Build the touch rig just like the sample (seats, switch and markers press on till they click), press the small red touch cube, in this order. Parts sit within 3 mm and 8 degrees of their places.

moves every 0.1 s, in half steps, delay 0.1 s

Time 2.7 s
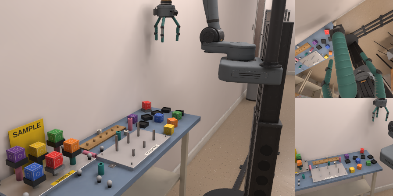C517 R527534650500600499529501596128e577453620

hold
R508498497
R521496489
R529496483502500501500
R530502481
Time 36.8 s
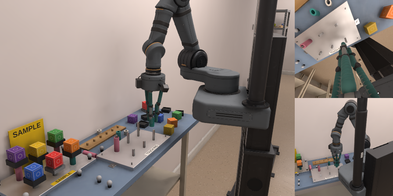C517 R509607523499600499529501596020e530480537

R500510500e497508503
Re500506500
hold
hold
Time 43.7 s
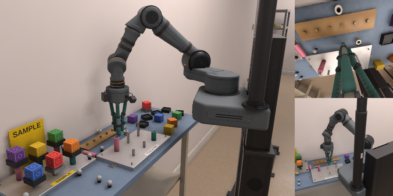C517 R470618530500600499495501600020e507496541

R534436453
R544458441
R546480439
R531502456e517500480
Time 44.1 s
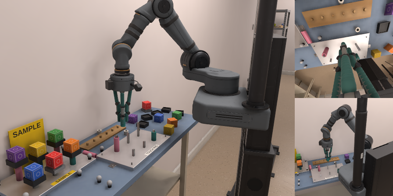C517 R478606520500600500495500600020e516488535

R516518479
R505518494
R500510500499500502500
hold
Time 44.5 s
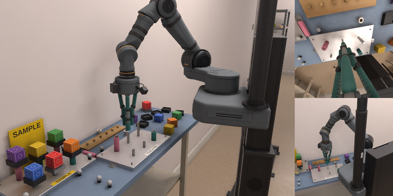C517 R481609516500600500495500600020e516490534

hold
R500500500
hold
R500502500
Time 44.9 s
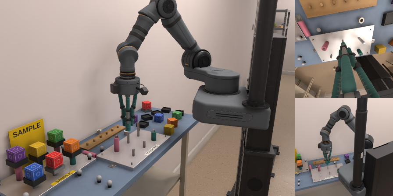C517 R481609516500600500494500600020e516490534

R500506500
R500512500
R500514500
R500516500
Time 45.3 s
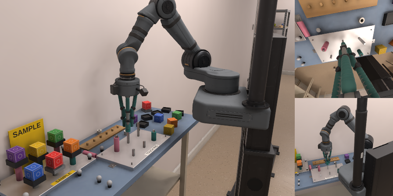C517 R481610516500600500495500600020e515491533

R501522498
R500530500
R500540500
R500546500
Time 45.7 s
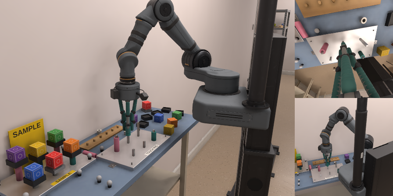C517 R481616516500600500494500600020e512495531

R500540500
R500526500
R500512500
hold
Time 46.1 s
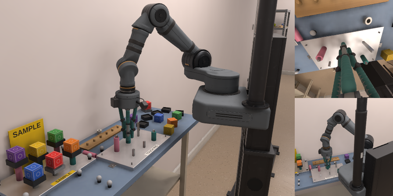C517 R482624516500600500494500600020e509499530

hold
R500502500500500500511
hold
hold
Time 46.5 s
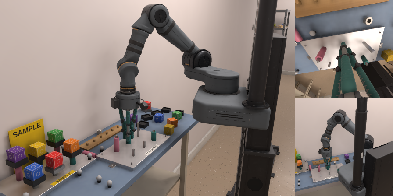C517 R482624516500600500494500600025e509499530

hold
hold
hold
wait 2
R500482500
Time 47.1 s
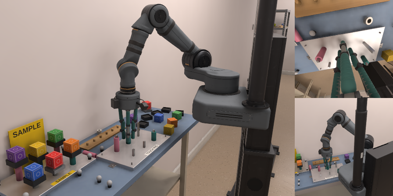C517 R482624516500600500495500600031e509499530

R499462502500500500503
R499440507
R497430519
R493450550
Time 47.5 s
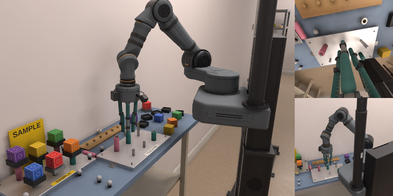C517 R481610519499600499494501600034e514492534

R490482581
R486504597
R486518594
R488538580
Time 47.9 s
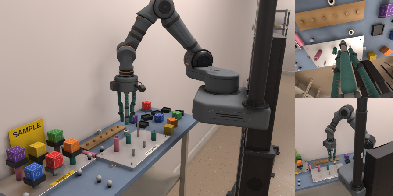C517 R478611536500600499494501600034e514491546

R491552561
R495550536
R498540514
R499524502
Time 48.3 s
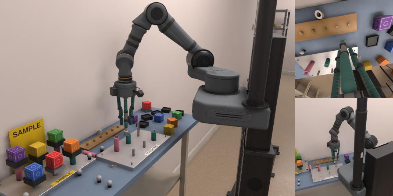C517 R477622545500600499495501600034e508498550

R498510499
R500502500500498500500
hold
R500500500
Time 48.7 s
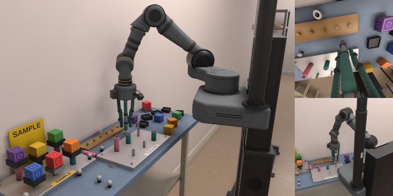C517 R477623545500600499494501600034e508499550

hold
R500502500
R500518500
R500532500500502500493
R498536499
R500530500
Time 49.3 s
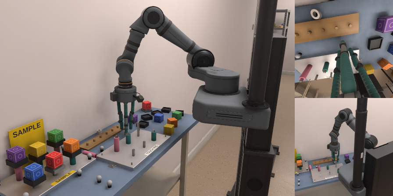C517 R477629545501600499495501600028e504503549

R501516498
R500504500
hold
R500500500500500500473
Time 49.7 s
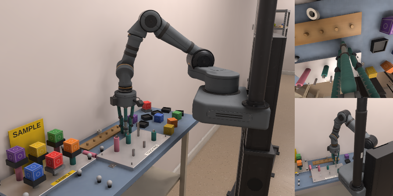C517 R477631545500600499495501600027e503504549

hold
hold
hold
hold
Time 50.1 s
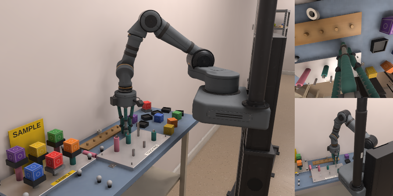C517 R477631545500600499495501600020e503504549

hold
hold
hold
hold
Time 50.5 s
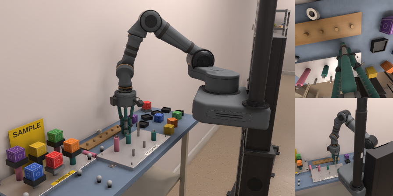C517 R477631545500600499495501600020e503504549

hold
R500482500
R501460496
R504440477
R510430455
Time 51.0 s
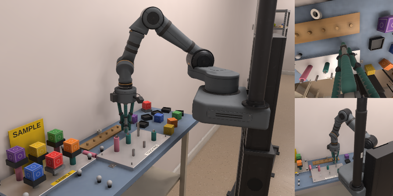C517 R478621542500600499495501600020e508498549

R513436434
R516450418e534474458
R517466408e524486452
R518476404e514490448
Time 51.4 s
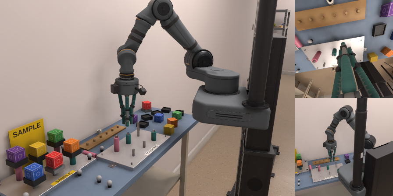C517 R481611527500600500495500600020e515491540

R518486401e506492444
R518492401
R518496401
R518500401
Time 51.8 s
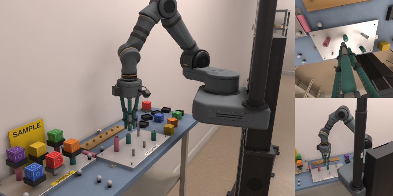C517 R485609505500600500495500600020e516490527

R518512407
R516524418
R510534450
R504536480
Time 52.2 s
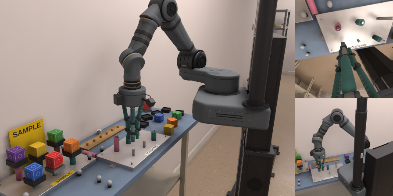C517 R489614488501600501495499600020e515494514

R500524497
R499510502
hold
hold
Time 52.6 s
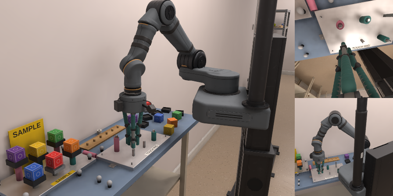C517 R489617488500600500495500600020e514496513

hold
R500508500
R500514500
R500516500
R500516500
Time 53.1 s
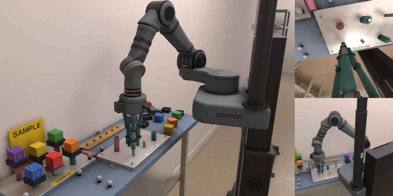C517 R488619488500600500495500600020e513498512

R502524501
R500532500
R500532500
R500526500
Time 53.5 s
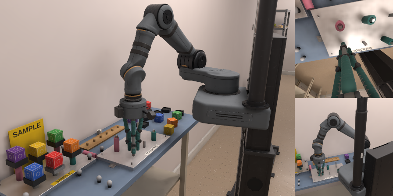C517 R489625488501600500495500600020e510502510

hold
R502504501
hold
hold
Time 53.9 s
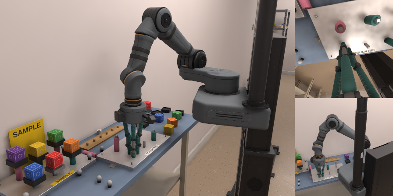C517 R489627488500600500495500600020e510503510

R500502500500498500511
hold
R500502500500500500500
R500500500
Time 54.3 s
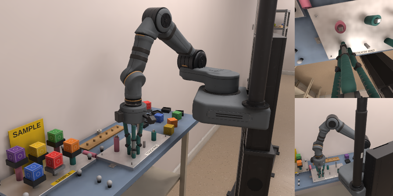C517 R489628488500600500494500600030e510503510

hold
hold
hold
R500478500500500500503
R497454503500498500500
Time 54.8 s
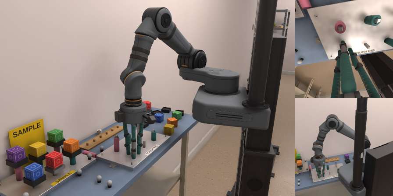C517 R489626488500600500494500600031e511502510

R490430515503490500500
R478418531504480501500
R461428553507474501500
R449446573509470502500
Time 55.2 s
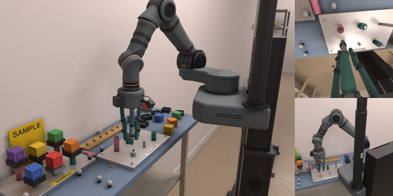C517 R484610494499600502481498598034e514492519

R443462583509466502500
R439476587509466502500
R436488590510464504500
R435494592509462505500
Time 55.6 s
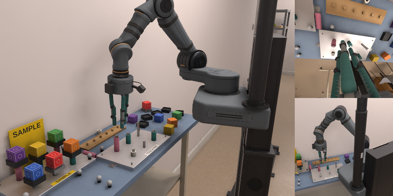C517 R469604515495600507453492588034e512490529

R436500590508464507500
R438506589508464507500
R438514589508464507500
R439524585508468507500
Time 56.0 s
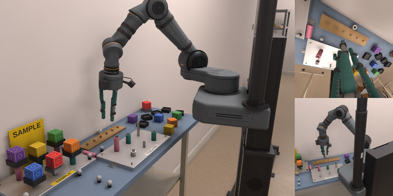C517 R455606534489599509432486572034e506493538

R447544576505472507500
R458562559503474505500e470546535
R472560534503482505500
R487548512502490504500
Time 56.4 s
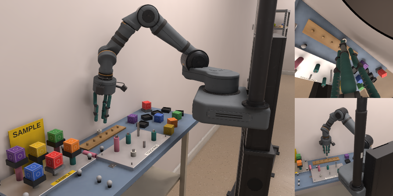C517 R447617545485599509422483560034e499501545

R494528500
R500512500
R500504500
hold
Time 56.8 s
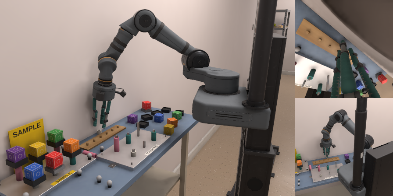C517 R447621545484598509421482559034e498504545

hold
hold
R499516502
R495532503500500500493
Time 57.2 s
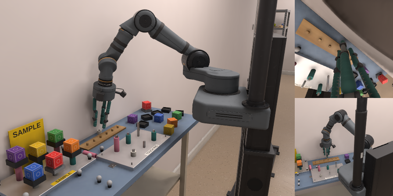C517 R447623546484598509421482559034e497505545

R492536503
R493530502
R496516502
hold
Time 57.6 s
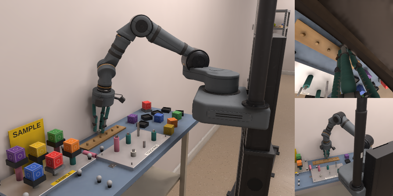C517 R445628546484598509421482559027e494509545

hold
R503500500502500501473
hold
R500500500
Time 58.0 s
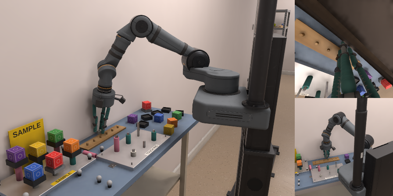C517 R446628546484598510421481559022e494509544

hold
hold
hold
hold
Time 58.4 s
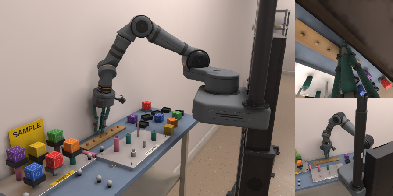C517 R445628546484598510421481559020e494509544

hold
hold
hold
R501482498
R505462497
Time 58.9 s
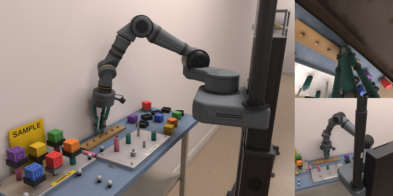C517 R446628546484598510421481559020e495508544

R519440487
R534430474498500499500
R550436461
R564450452
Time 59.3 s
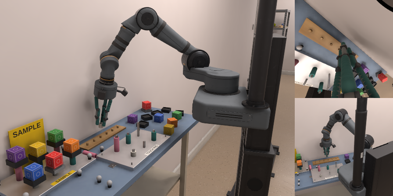C517 R451614542483598509421481559020e504497543

R573466444
R577476440
R578486438
R580492440
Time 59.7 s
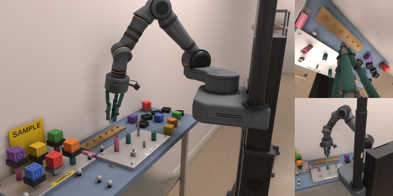C517 R468607529483598509421481559020e516489537

R580496440498500496500
R580500440
R580502437
R580504437
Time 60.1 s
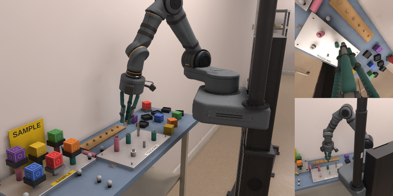C517 R484606518484598509421481559020e525486530

R576516441497500497500e533504468
R566528449
R543536469
R516538488
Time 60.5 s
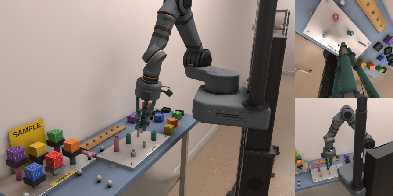C517 R499610506484598509421482559020e531488523

R503526497
R500512500
hold
hold
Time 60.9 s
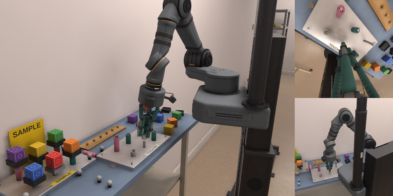C517 R500615506485598508421483559020e530490522

hold
R500506500
R500512500
R500514500
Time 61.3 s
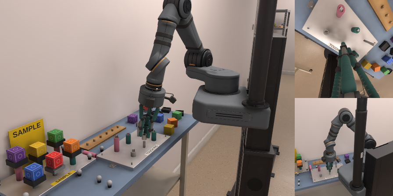C517 R500616506484598508421483559020e529491521

R500516500
R500524500
R500532500
R500532500
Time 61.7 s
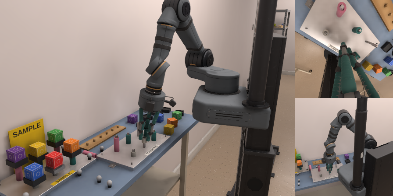C517 R500620506485598508421483559020e528495519

R500526500
R502514501
hold
hold
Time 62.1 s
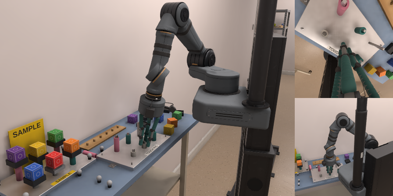C517 R499624506484598508421483559020e527498518

R500502500501500498511
hold
R500500500500500500500
hold
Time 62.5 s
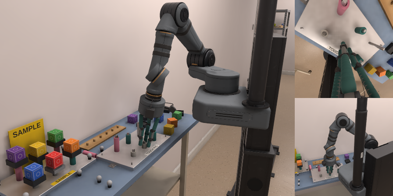C517 R499625506485598508421483559031e527498518

hold
hold
R501480498
R502458491
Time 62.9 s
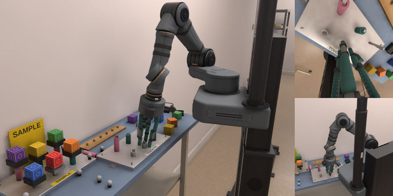C517 R500624506485598508421483559031e527497518

R488452465498500499500
R469458435498500496500
R458476412498500493500
R454492404498500493500
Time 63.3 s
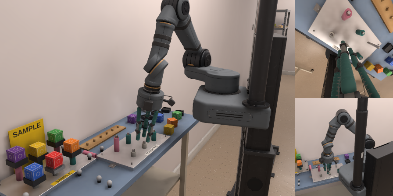C517 R496614496486599507421485559031e524492514

R453500402497500492500
R453500402495500493500
R453500402494500495500
R453500402494500495500
